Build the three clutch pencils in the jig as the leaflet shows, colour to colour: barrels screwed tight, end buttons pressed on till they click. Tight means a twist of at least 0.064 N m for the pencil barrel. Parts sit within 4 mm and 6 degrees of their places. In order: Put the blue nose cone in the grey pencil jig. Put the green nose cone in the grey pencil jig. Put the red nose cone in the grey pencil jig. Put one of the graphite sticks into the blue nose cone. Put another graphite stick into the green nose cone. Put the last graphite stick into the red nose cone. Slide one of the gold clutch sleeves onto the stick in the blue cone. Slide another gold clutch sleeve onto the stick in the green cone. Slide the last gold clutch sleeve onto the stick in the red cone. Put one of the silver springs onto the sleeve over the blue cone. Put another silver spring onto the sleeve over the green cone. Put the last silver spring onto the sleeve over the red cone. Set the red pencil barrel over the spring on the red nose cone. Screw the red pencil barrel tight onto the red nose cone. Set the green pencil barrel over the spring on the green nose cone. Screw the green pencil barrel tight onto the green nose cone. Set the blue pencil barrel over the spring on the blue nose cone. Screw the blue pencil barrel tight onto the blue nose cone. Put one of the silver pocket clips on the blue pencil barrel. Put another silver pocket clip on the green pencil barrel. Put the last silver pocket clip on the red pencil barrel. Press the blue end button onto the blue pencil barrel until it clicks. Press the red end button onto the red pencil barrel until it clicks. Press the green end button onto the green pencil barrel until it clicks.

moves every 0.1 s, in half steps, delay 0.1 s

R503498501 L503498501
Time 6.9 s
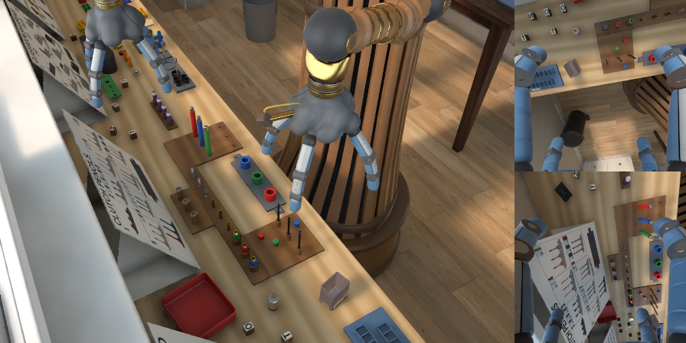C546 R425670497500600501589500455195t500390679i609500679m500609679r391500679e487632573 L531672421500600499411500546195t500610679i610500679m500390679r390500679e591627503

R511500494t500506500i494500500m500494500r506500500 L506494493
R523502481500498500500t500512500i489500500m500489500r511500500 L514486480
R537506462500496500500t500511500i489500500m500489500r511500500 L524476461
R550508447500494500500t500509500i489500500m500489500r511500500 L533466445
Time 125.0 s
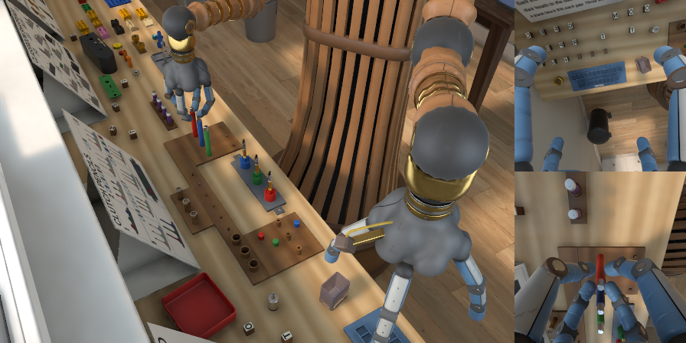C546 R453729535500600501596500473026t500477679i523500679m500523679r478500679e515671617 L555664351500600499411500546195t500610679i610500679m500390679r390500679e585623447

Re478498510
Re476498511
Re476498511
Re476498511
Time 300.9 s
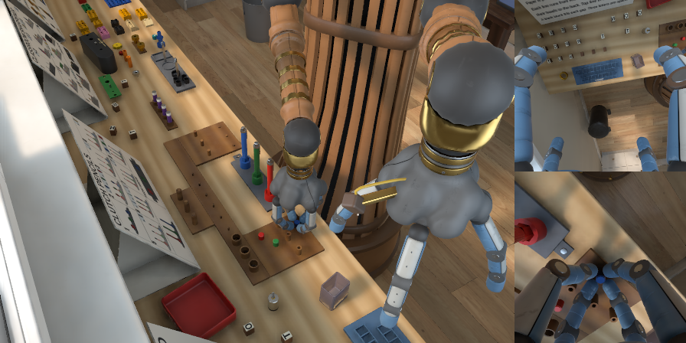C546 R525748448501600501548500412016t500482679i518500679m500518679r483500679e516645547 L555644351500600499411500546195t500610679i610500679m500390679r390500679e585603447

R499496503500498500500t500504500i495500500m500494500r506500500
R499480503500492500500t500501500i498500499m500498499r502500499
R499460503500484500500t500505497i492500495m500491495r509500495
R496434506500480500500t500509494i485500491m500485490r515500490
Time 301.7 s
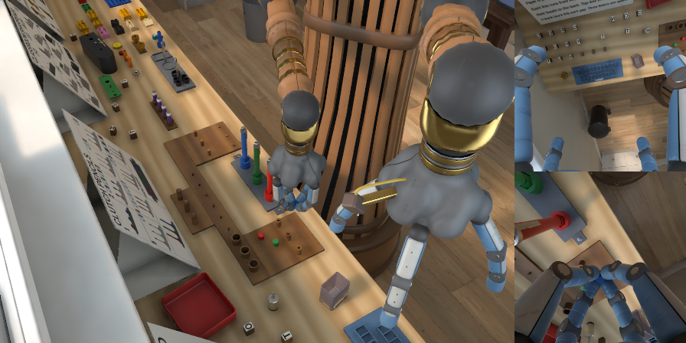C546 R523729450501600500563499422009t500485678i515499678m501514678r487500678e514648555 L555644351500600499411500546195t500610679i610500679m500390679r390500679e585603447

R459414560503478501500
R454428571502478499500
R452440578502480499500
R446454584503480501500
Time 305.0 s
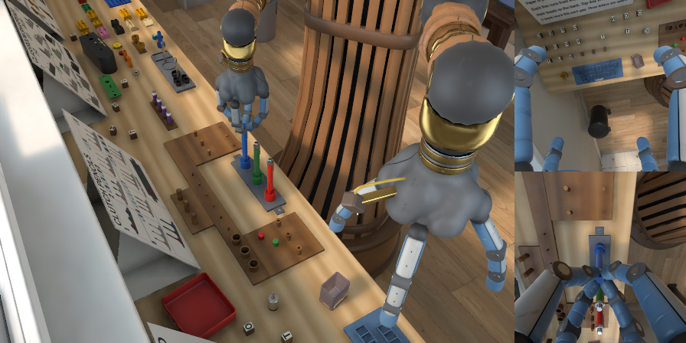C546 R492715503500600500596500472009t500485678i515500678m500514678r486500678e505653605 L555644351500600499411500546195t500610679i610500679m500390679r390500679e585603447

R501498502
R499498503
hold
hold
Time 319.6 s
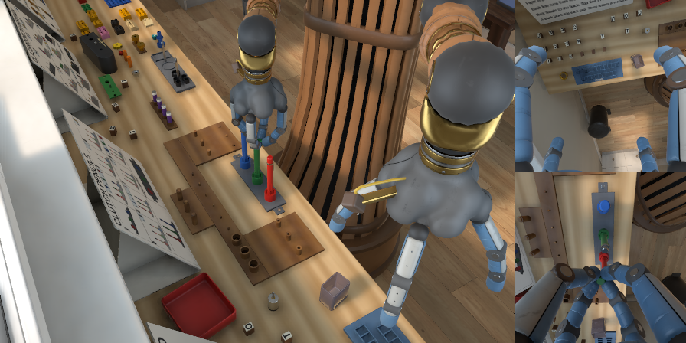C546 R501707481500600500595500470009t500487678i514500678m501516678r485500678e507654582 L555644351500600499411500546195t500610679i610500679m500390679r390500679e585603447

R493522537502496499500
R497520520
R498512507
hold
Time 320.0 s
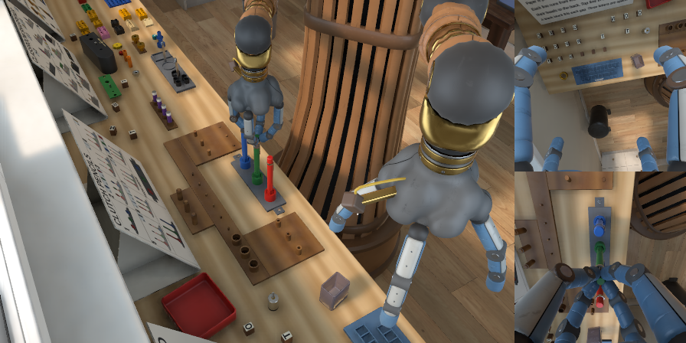C546 R500711487500600501596500472009t500487678i514500678m501516678r485500678e506654590 L555644351500600499411500546195t500610679i610500679m500390679r390500679e585603447

Ri484499490m499483490r516501490
hold
hold
R500500504
R498502505
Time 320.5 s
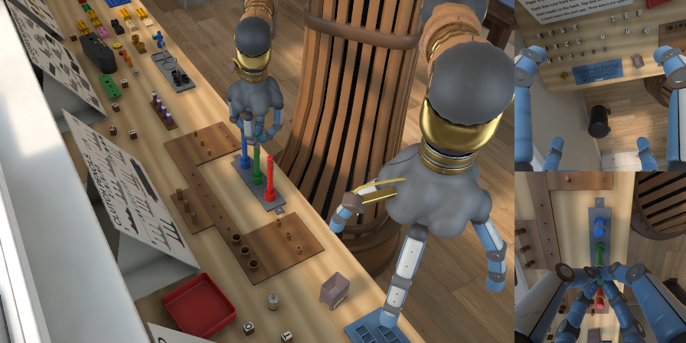C546 R500711488500600501596500472009t500487678i513500678m500516678r485500678e506654590 L555644351500600499411500546195t500610679i610500679m500390679r390500679e585603447

R497504503
R499508503
R501508502
R499506503
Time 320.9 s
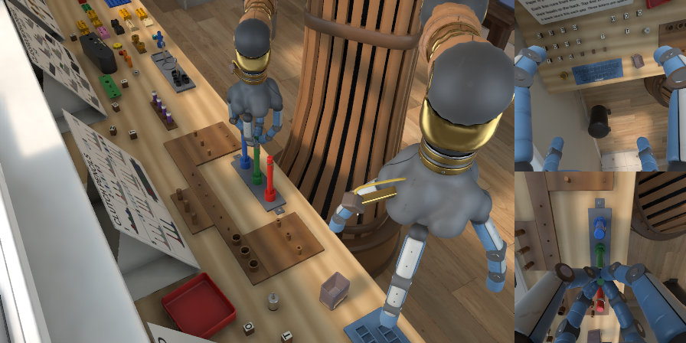C546 R499713488500600501596500472009t500487678i513500678m500516678r485500678e506654590 L555644351500600499411500546195t500610679i610500679m500390679r390500679e585603447

R499506503
R501510502
R501510502
R499506503
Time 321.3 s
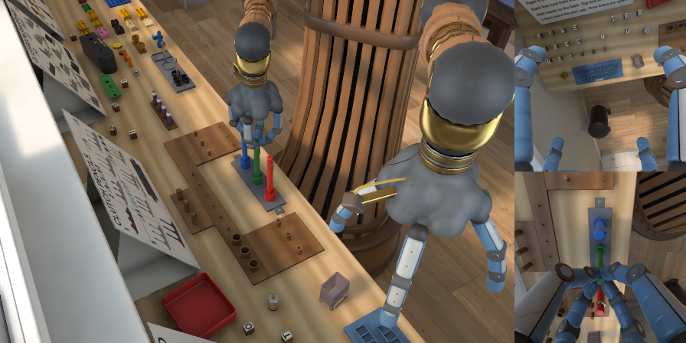C546 R499715488500600501596500472009t500487678i513500678m500516678r485500678e506654590 L555644351500600499411500546195t500610679i610500679m500390679r390500679e585603447

R499506503
R499508503
R499498503
hold
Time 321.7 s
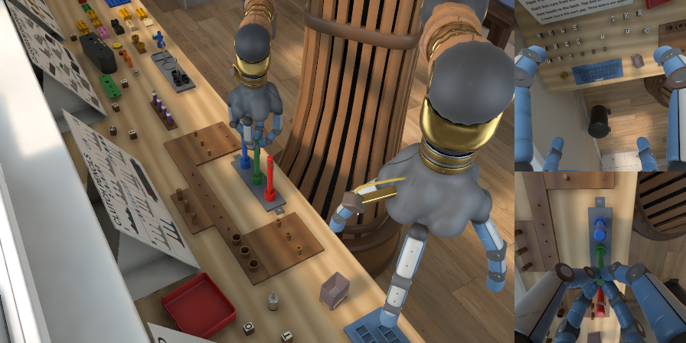C546 R499715487500600501596500472009t500487678i513500678m500516678r485500678e506654590 L555644351500600499411500546195t500610679i610500679m500390679r390500679e585603447

hold
hold
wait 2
R501502504t500508495i488500493m500487493r512501493
R502502506t500503499i496500498m500496498r504500498
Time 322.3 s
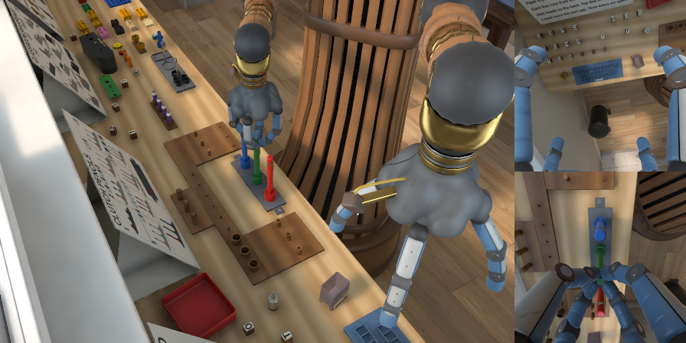C546 R499715488500600501596500472009t500487678i513500678m500516678r485500678e506654590 L555644351500600499411500546195t500610679i610500679m500390679r390500679e585603447

Rt500499500i501500500m500501500r499500500
Rt500499500i501500500m500501500r499500500
R499500503t500498500i502500500m500502500r498500500
Rt500498500i502500500m500502500r498500500
R499496503t500493500i506500500m500506500r494500500
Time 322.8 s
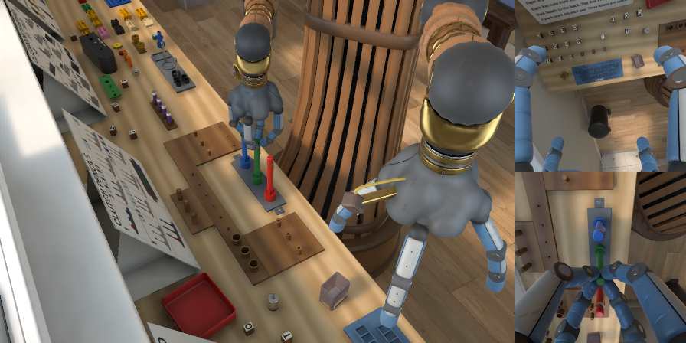C546 R499715488500600501596500472013t500485679i516500678m500518679r483500678e506654591 L555644351500600499411500546195t500610679i610500679m500390679r390500679e585603447

R501492502t500493500i506500500r494500500
R501486502m500503500r496500500
R499480503i504500501r498500501
R499474503t500493500i508500500m500506500r494500500
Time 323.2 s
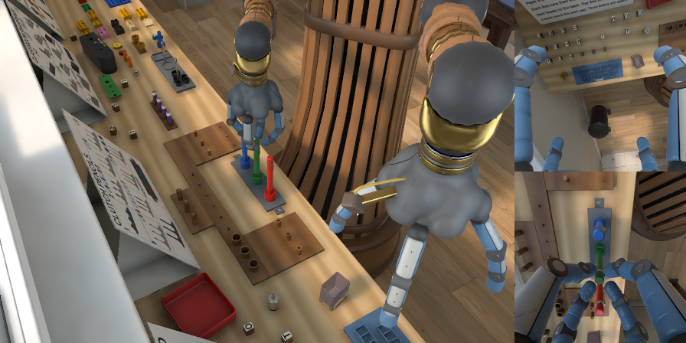C546 R499714488500600501596500472025t500478679i521500678m500523678r478500678e506654591 L555644351500600499411500546195t500610679i610500679m500390679r390500679e585603447

R501468504500502500500t500488500i513500500m500512500r488500500
R506464515500514500500t500483500i517500500m500517500r484500500
R512462525500528500500t500482501i519500501m500519501r481500501
R519464538500534500500t500482501i519500501m500519501r481500501
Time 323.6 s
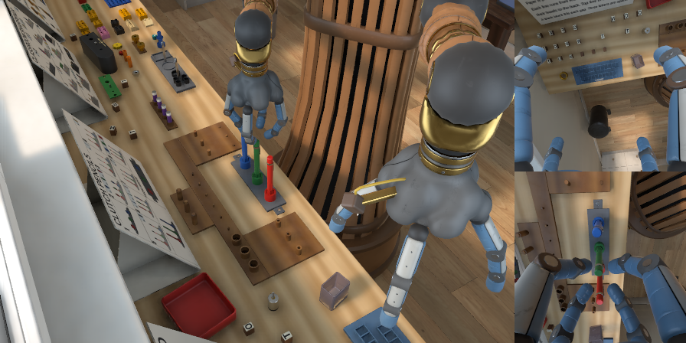C546 R500707489500600501595500468046t500467679i532500678m500532678r468500678e506654591 L555644351500600499411500546195t500610679i610500679m500390679r390500679e585603447

R522468547500534500500t500482500i519500500m500519500r481500500
R524472553500532500500t500482500i519500500m500519500r481500500
R526476552502532499500t500486500i516500500m500516500r484500500
R525478550502534499500i510500500
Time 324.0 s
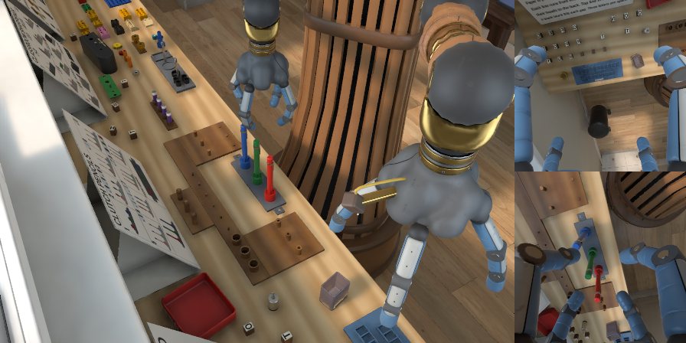C546 R505700498500600500583500444091t500444679i555500679m500555679r446500679e506654599 L555644351500600499411500546195t500610679i610500679m500390679r390500679e585603447

R524480547501534497500
R521484539501534497500
R516490532502534499500t500499499
R511492524500532500500
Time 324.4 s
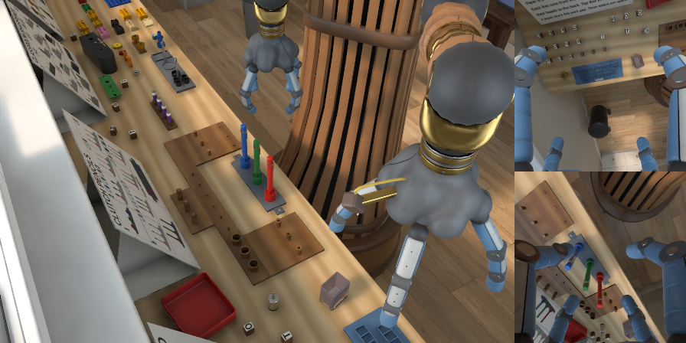C546 R511695508501600500565500424109t500436679i564500679m500565679r436500679e506653608 L555644351500600499411500546195t500610679i610500679m500390679r390500679e585603447

R508494516500530500500
R505498509500518500500
hold
hold
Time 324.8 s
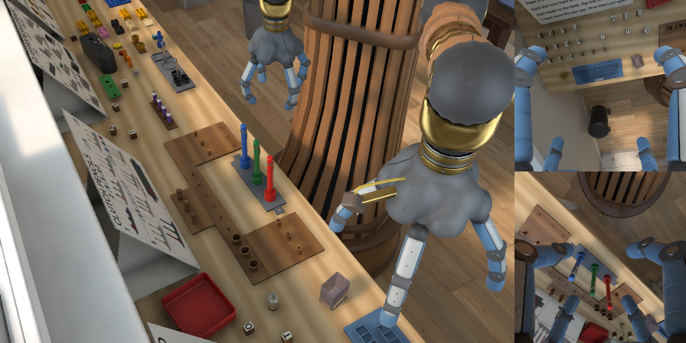C546 R513694511500600500548500412110t500435678i565500679m500565679r436500679e507652611 L555644351500600499411500546195t500610679i610500679m500390679r390500679e585603447

R498498501
hold
hold
hold
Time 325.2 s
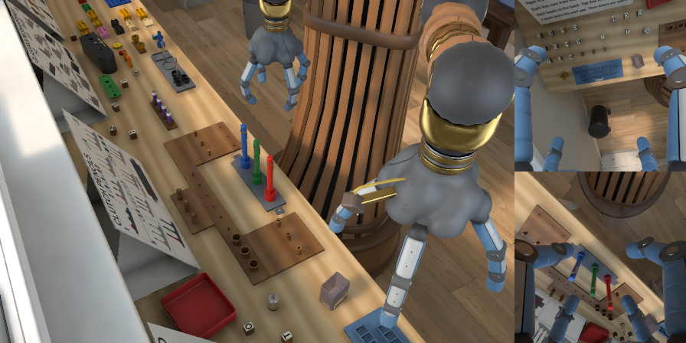C546 R513694511500600500548500412110t500435678i565500679m500565679r436500679e507652611 L555644351500600499411500546195t500610679i610500679m500390679r390500679e585603447

hold
hold
hold
hold
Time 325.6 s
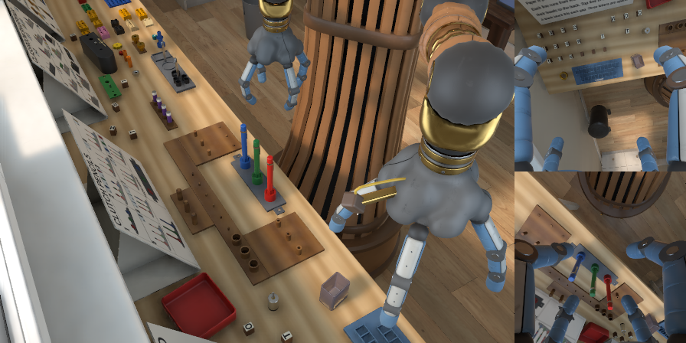C546 R513694511500600500548500413110t500435678i565500679m500565679r436500679e507652611 L555644351500600499411500546195t500610679i610500679m500390679r390500679e585603447

hold
hold
hold
hold
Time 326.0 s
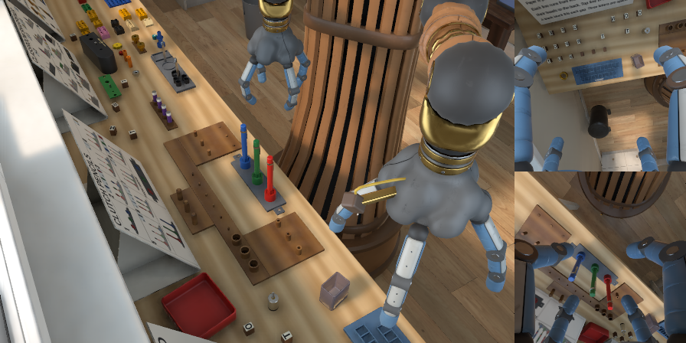C546 R513694511500600500548500413110t500435678i565500679m500565679r436500679e507652611 L555644351500600499411500546195t500610679i610500679m500390679r390500679e585603447

done
